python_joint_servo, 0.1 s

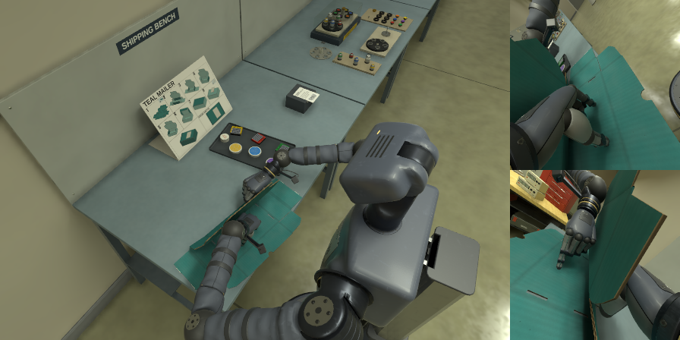R joints 16 50 -36 92 116 -44 -81, 478 -182 42, 18 44 -88, 31 82 47, 0, tips 15 43 105, 19 52 107, 7 45 63, -11 43 56, -22 42 51. L joints 55 21 -89 95 64 -45 -27, 418 -75 17, 15 -2 -99, 11 99 -1, 47, tips 13 -3 126, 15 -85 128, 6 -45 63, -10 -43 56, -22 -41 51. Torso joints 794. Base. Camera 107 454 1152, 30 -56 -77, -88 -47 -1
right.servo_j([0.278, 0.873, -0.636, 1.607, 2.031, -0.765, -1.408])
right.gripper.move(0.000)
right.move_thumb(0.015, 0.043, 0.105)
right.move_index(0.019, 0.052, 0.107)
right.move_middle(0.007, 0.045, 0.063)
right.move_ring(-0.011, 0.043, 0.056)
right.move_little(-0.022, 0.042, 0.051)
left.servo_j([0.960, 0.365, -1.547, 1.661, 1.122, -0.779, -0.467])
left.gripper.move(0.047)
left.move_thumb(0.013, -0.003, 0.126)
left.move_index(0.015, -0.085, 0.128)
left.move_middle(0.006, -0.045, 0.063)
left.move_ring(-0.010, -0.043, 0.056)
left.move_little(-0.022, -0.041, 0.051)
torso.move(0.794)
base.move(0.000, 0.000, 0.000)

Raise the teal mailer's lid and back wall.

right.servo_j([0.286, 0.858, -0.640, 1.580, 2.030, -0.775, -1.407])
right.move_thumb(0.021, 0.061, 0.092)
right.move_index(0.023, 0.035, 0.095)
right.move_little(-0.021, 0.041, 0.052)
left.servo_j([0.948, 0.364, -1.555, 1.625, 1.144, -0.762, -0.506])
left.gripper.move(0.032)
left.move_thumb(0.015, -0.014, 0.127)
left.move_index(0.016, -0.080, 0.128)
left.move_middle(0.006, -0.045, 0.064)
left.move_little(-0.021, -0.042, 0.052)
torso.move(0.793)
